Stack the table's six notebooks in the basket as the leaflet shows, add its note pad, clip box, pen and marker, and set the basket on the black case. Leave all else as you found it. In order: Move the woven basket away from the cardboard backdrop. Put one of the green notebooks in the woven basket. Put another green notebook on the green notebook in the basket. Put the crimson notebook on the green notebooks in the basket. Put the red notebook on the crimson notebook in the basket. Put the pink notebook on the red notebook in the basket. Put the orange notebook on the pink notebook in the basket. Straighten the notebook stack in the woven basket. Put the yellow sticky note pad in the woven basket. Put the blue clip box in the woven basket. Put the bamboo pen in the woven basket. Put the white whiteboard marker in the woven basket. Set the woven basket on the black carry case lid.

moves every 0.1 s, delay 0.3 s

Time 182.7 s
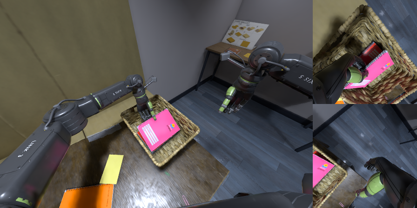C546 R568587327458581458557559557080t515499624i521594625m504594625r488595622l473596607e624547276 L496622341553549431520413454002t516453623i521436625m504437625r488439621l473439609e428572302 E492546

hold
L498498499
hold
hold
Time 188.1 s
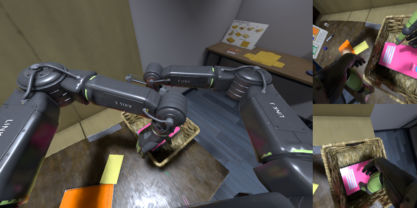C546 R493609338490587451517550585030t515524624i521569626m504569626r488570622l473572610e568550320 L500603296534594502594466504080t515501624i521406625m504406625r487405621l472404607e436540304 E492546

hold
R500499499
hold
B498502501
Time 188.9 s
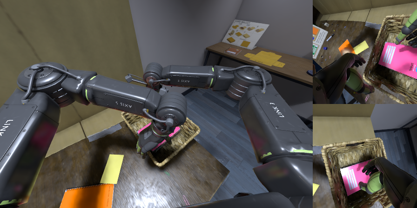C546 R492609337490586451517550585030t515524624i521569626m504569626r488570622l473572610e566550319 L500603296534594501594466505080t515501624i521406625m504406625r487405621l472404607e435540303 E492546

B462539528
B458544532
B455546534
B454547535
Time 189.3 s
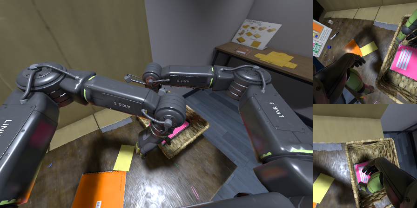C546 R492608337490587451517550585030t515524624i521569626m504569626r488570622l473572610e570550321 L500603295534594502594466504080t515501624i521406625m504406625r487405621l472404607e439540307 E492546

B455546534
B458543532
B462539529
B467534525
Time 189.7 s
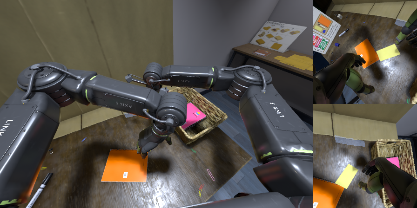C546 R493608338490587451517550585030t515524624i521569626m504569626r488570622l473572610e571550322 L500603296534594502594466504080t515501624i521406625m504406625r487405621l472404607e440540308 E492546

B475527519
L502499501500500500500 B483519513
B491509507
hold
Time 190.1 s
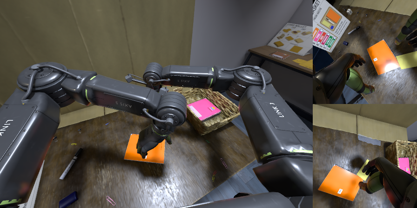C546 R493608338491587451517550585030t515524624i521569626m504569626r488570622l473572610e568550321 L500603297534594502594466504080t515501624i521406625m504406625r487405621l472404607e437541305 E492546

hold
hold
hold
hold
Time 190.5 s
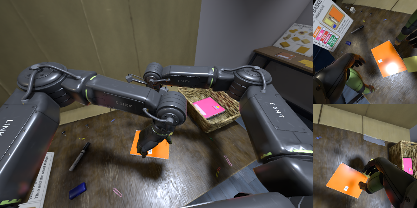C546 R493609338490587451517550585030t515524624i521569626m504569626r488570622l473572610e567550320 L500603297534594502594466504080t515501624i521406625m504406625r487405621l472404607e436540304 E492546

L499499497
hold
hold
hold
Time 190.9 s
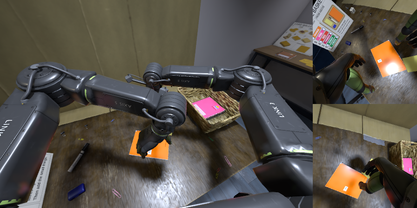C546 R492608338490587451517550585030t515524624i521569626m504569626r488570622l473572610e568550320 L500603296534594502594466504080t515501624i521406625m504406625r487405621l472404607e436540304 E492546

R499501499 L499502499
R499513499 L499515498
R498528498 L498532497
R497541498 L498548497
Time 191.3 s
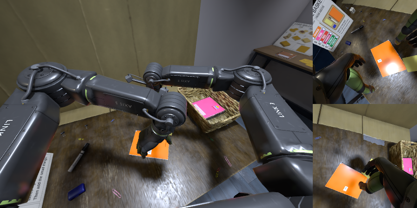C546 R492609338490587451517550585030t515524624i521569626m504569626r488570622l473572610e567550320 L500604296534594502594466504080t515501624i521406625m504406625r487405621l472404607e436541304 E492546

R497547498 L498555496
R498544498 L498551497
R498535499501499500500 L498540498
R499519499 L499522498
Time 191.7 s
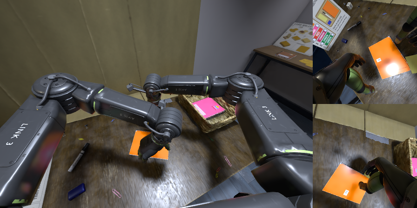C546 R491627337491586450517550585030t515524624i521569626m504569626r488570622l473572610e566558320 L499625295534594502594466504080t515501624i521406625m504406625r487405621l472404607e437552305 E492546

hold
hold
hold
R498513500 L498513501500499500500
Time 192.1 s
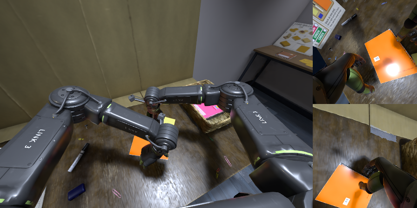C546 R491635337491587451516550585030t515524624i521569626m504569626r488570622l473572610e564563320 L499633295534594502594466504080t515501624i521406625m504406625r487405621l472404607e438558305 E492546

R497527500 L497526503
R498531498 L498528502499499500500
R499524497 L499521500
R500513493 L500512500
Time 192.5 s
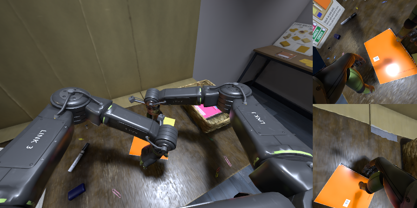C546 R491641338491587451516550585030t515524624i521569626m504569626r488570622l473572610e563567320 L499639296534594502594466505080t515501624i521406625m504406625r487405621l472404607e438561305 E492546

R499503489 L501504501
R499501486 L500500503
R499501487 L500499503
R499501491
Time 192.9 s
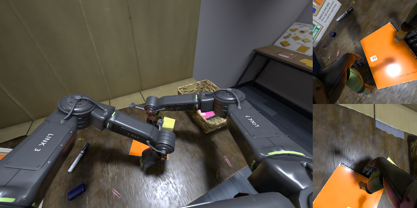C546 R490647335491587452516549585029t515524624i521568625m504569625r488570622l473572610e562570319 L499645296534594501594466506080t515501624i521406625m504406625r487405621l472404607e439565305 E492546

R499500494497500500500i500501500
R499493496490500502500 Li502500500
R500484497482501504500m501498499 Li503500500
R500475497477502505500r500499499
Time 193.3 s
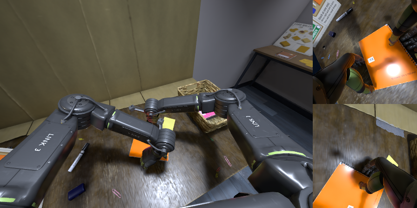C546 R490647333491587451516550585031t515524624i521570626m504571626r488570622l473572610e563570319 L499645297534594501594466506080t515501624i519406625m504406625r487405621l472404607e439565305 E492546

R499470495475502505500m501495498
R498468491475500505500i500498499m500494498r500497499 Li504501501
R497469487475497505500m500493498
R497472484477494505500i500499500m500492499 L499499503
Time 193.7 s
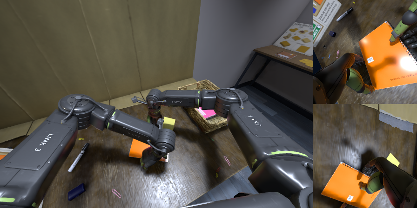C546 R490635333484566426514576564033t515524624i521570625m505574626r488571621l473572610e563569319 L499645296534594501594466507081t515501624i518404625m504406625r487405621l472404607e439565304 E492546

R497477482479492504500 Li505502501
R500490484486493502500 Li506503501
R503501487495496501500m499499500r500502501 Li503502500
R503503489510499499500m499501500
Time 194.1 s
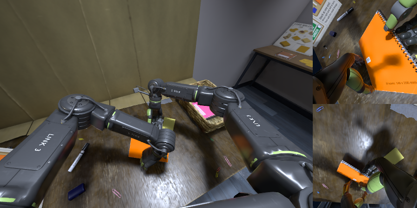C546 R490625327487542410506591541029t515524624i521569625m505567625r488568621l473572610e559570319 L499645297534594501594466507080t515501624i521405626m504406625r487405621l472404607e439565305 E492546

R501501490522501497500 Li500500499
R499499491527501497500m500502500
R499500492525501497500m500501501
R499500495516501498500m500501501 Li498499500
